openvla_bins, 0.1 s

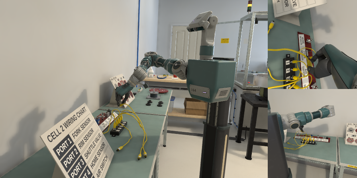R -83 94 1334, -23 86 45, -81 9 -58, 2, tips 15 35 124, 16 58 125, 7 45 63, -10 43 56, -22 42 51. Base. Camera 535, 3 -98 -18

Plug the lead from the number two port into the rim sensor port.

119 122 147 114 143 125 0 128 130 126 128 126 126 128 128 128 128 128 128 128 128 128 128 128 128
